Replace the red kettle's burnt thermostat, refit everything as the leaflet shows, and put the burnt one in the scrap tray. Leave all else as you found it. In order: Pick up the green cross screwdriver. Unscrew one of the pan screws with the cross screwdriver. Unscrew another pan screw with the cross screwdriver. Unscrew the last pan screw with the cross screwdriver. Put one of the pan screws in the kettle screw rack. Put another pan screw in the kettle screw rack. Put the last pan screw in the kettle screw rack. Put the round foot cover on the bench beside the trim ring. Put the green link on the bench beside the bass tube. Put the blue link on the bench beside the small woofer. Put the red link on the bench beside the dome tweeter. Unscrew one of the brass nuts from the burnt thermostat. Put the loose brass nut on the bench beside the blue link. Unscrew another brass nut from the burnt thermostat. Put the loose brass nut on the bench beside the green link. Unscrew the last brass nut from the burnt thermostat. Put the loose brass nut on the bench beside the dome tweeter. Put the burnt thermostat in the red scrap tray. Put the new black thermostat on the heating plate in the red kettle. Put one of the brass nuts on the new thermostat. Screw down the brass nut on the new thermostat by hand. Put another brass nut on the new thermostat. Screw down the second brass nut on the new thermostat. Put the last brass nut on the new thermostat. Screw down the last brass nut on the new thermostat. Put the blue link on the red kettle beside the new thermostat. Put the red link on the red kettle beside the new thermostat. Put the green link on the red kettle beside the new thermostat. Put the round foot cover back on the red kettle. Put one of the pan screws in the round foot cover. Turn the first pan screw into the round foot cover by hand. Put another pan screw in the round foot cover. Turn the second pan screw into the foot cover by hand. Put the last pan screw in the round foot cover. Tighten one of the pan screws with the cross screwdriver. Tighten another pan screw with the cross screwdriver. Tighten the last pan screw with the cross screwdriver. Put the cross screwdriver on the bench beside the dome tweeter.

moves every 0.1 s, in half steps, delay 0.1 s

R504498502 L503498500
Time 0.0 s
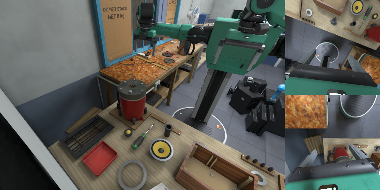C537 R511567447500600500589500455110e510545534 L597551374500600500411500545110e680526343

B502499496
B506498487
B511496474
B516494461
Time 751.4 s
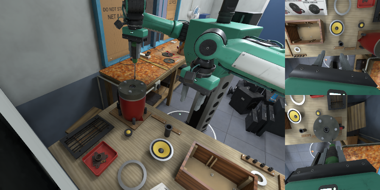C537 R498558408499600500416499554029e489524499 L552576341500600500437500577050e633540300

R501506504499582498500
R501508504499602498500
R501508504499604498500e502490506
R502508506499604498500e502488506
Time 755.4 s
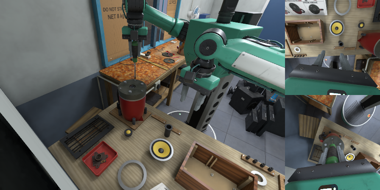C537 R498557410500600500599500515029e492512502 L552575341500600500437500577050e633540300

R500498500500396500500
R500498500500396500500e494522492
R500498500498398501500
R501498502498396501500e493522495
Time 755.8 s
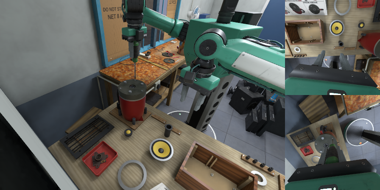C537 R498557409500600500559500581029e491517501 L552576341500600500437500577050e633540300

R501498502500396500500
R501498502500398500500e495518491
R502500499500396500500
R502498499500396500500e497516490
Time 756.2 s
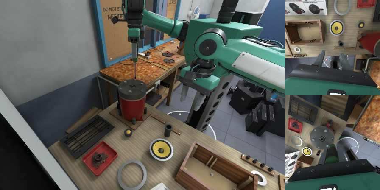C537 R498557409500600500484500599029e490521500 L552576341500600500437500577050e633540300

R503500500500396500500
R503498500498398501500
R503500500498404501500e497516493
R501502502500440500500
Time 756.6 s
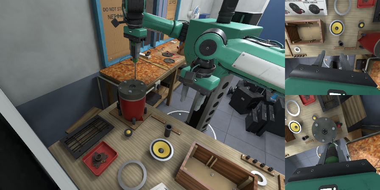C537 R498557408500600499420500560029e489524499 L552576341500600500437500577050e633540300

R500506503500480500500
R500508503
R502508503
hold
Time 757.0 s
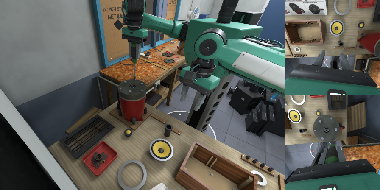C537 R498558408499600500415500553029e489525499 L552576341500600500437500577050e633540300

hold
hold
R501506502500544497500
R500506503499588498500e501494502
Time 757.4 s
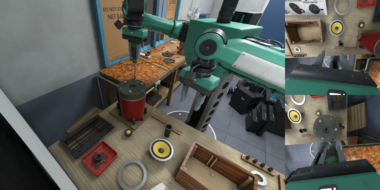C537 R497558408499600500422500563029e489525499 L552576341500600500437500577050e633540300

R501506504499602498500
R501506504499604498500e502488506
R501506504499606498500
R502506506499606498500e502490503
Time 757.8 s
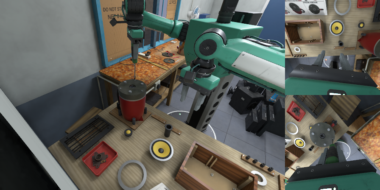C537 R497558409499600500488500599029e489521500 L552575341500600500437500577050e633540300

R502506506499606498500
R501506504500606497500e504486505
R501506504500606497500
R502506503499604498500e505484503
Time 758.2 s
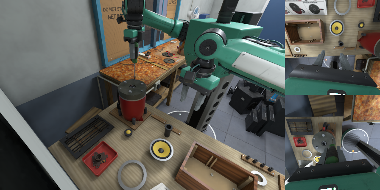C537 R497558409499600500562501578029e490517501 L552576341500600500437500577050e633540300

R504506505499604498500
R504506505499606498500
R502506503499606498500e506482501
R502506503502606499500
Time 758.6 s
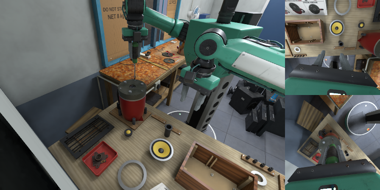C537 R498558410500600499599501511029e492513503 L552575341500600500437500577050e633540300

R504506502500604500500e507480499
R504506502500604500500
R504506502499606498500e509480498
R504508502499606498500
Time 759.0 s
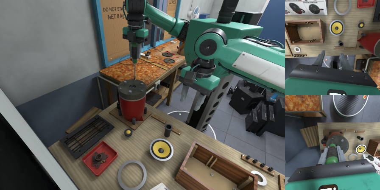C537 R498558410499600500578500438029e494508503 L552576341500600500437500577050e633540300

R503508500499604498500e509480495
R503508500499604498500e510478497
R503508500499606498500e510478497
R502508503499606498500e512478496
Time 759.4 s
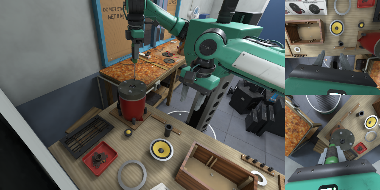C537 R499558409499600500511500401029e497502503 L552576341500600500437500577050e633540300

R503508500499606498500e512478493
R503506500502596499500e511480491
R503500500502560499500
R502494503499522498500
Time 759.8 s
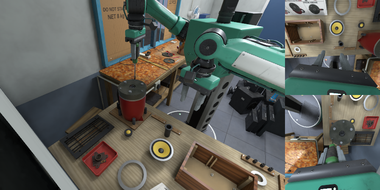C537 R499558409499600500449500414029e499497502 L552576341500600500437500577050e633540300

R504492505
R504490505499494498500
R504492505500458500500
R501496504500418500500e488524497
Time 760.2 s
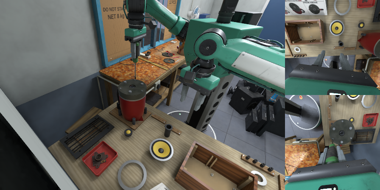C537 R499557409500600499460499408029e499498503 L552575341500600500437500577050e633540300

R499500506502400499500
R499498506500398500500e486528498
R499500506500398500500
R501500504500398500500
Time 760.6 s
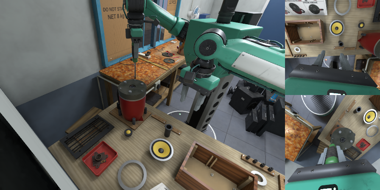C537 R499557409500600500535500406029e496504503 L552576341500600500437500577050e633540300

R498500504501398502500e488528494
R498498504501396502500
R501498504500398500500e490524497
R499500506500398500500
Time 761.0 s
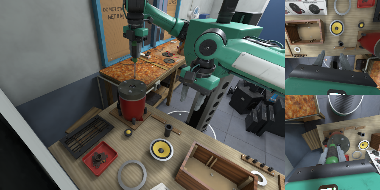C537 R498557410500600500591500458029e493509503 L552576341500600500437500577050e633540300

R498498504500396500500e491524495
R498498501500396500500
R500498500500398500500e492524493
R500500500500398500500
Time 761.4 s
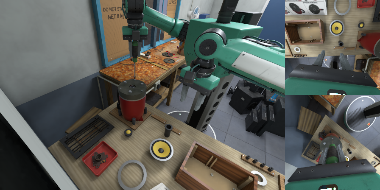C537 R498557410500600500594500535029e491515502 L552576341500600500437500577050e633540300

R500498500498398501500e495516491
R500498500498396501500
R500496500500396500500
R500498500500396500500e496518488
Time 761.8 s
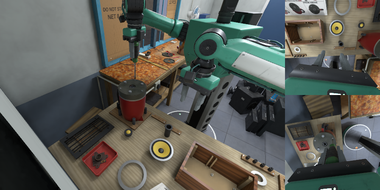C537 R498557409500600500541500591029e490519501 L552576341500600500437500577050e633540300

R500500500500398500500
R501498502498398501500
R503500500498396501500e497518493
R504498502500396500500
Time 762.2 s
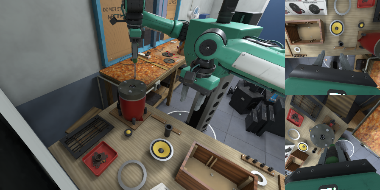C537 R497557408500600499465501594029e489522499 L552576341500600500437500577050e633540300

R504498502501396502500e501500494
R504498502500404500500e503488498
R504500502500440500500
R501506502
